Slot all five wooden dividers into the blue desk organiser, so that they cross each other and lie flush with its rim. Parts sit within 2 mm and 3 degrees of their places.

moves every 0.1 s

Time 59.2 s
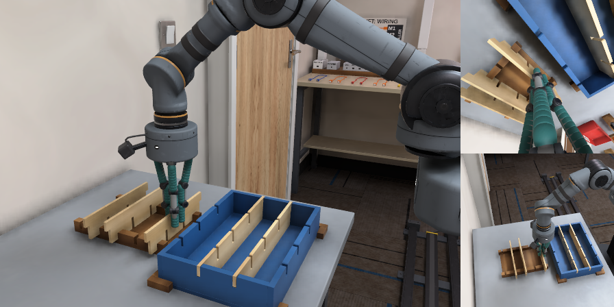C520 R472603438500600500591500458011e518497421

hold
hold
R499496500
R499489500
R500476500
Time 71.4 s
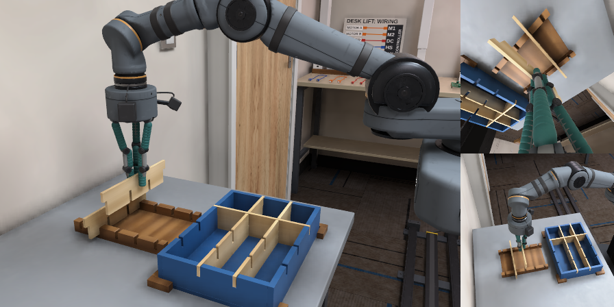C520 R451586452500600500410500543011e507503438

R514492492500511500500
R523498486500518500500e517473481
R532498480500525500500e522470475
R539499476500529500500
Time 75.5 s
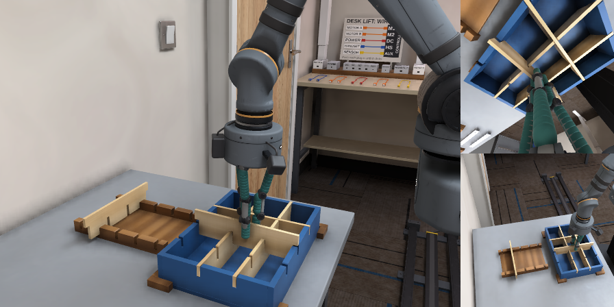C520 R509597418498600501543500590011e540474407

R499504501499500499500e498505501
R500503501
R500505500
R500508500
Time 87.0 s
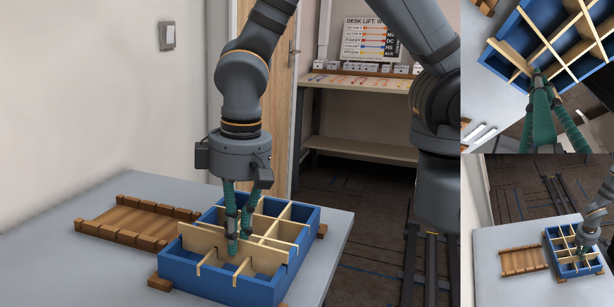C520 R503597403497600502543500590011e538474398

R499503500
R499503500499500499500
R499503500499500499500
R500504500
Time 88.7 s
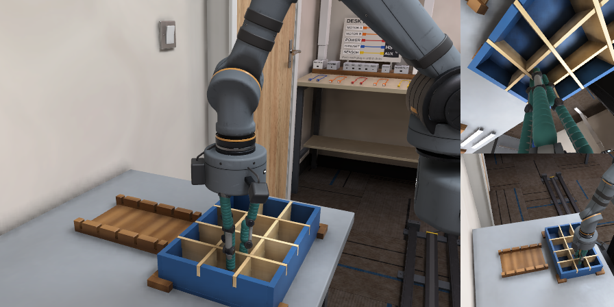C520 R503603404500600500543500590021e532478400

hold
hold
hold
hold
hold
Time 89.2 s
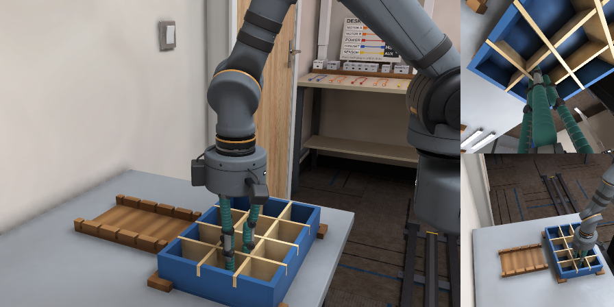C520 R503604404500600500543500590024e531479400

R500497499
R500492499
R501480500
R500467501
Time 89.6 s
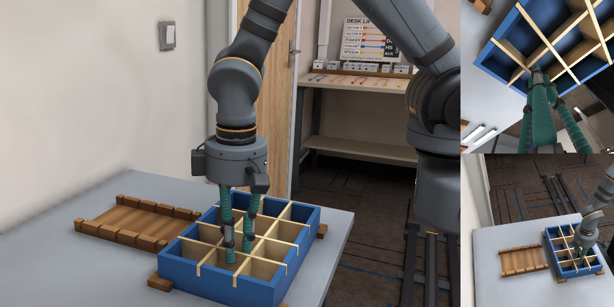C520 R503597404500600500543500590024e534476400

R500455501
R500449501500500500540
R500453500500500499540
R500461499500500499540
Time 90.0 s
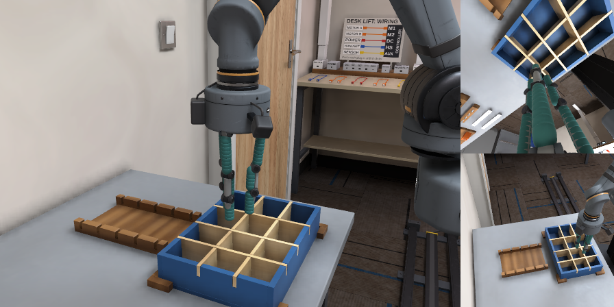C520 R503577404500600500543500591034e548467399

R499476499500500499540
R499488500500500499540
R500496500500500499540
R500499500500500500540
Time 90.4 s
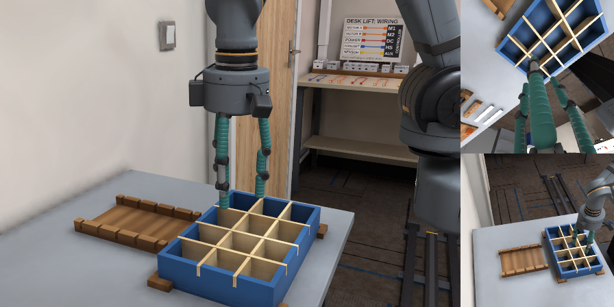C520 R503572404500600500543500590070e551465399

R500500500500500500540
R500500500500500500540
R500500500500500500540
R500500500500500500536
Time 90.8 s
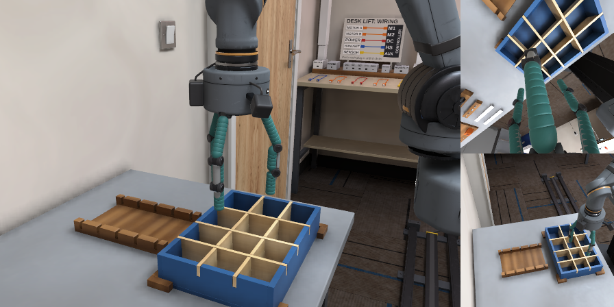C520 R503572404500600500543500590105e551465399

hold
hold
hold
hold
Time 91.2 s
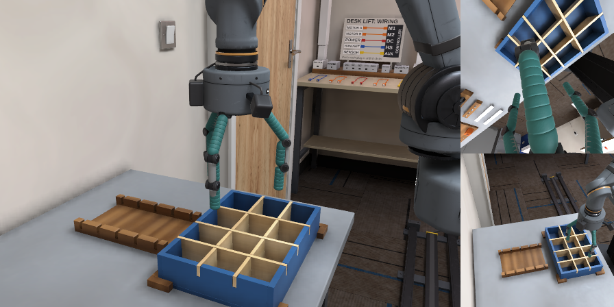C520 R503572404500600500543500590128e551465399

hold
hold
hold
hold
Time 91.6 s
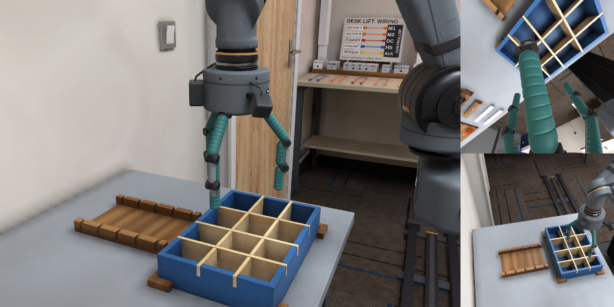C520 R503572404500600500543500590128e551465399

hold
hold
hold
hold
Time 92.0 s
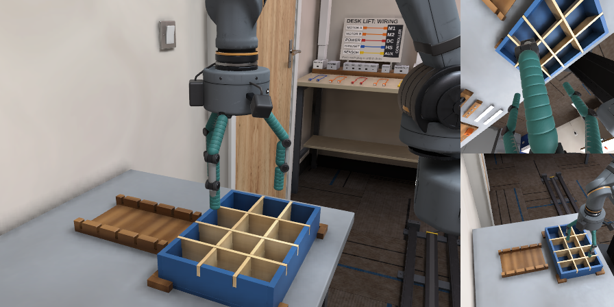C520 R503572404500600500543500590128e551465399

done
